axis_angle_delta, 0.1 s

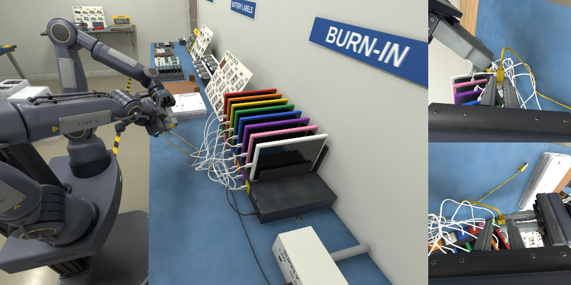R 412 32 195, 41 58 -71, -29 82 50, 24. L 442 69 175, 31 -80 -51, -19 48 -86, 11. Base. Camera 432 -585 607, 20 74 -64, 97 -24 1

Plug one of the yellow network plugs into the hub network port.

right position: 0.0 0.2 0.0; rotation: 0.98 0.15 0.11 0.1
left position: 0.2 -0.2 0.0; rotation: -0.54 -0.06 -0.84 1.7; gripper: 0.8
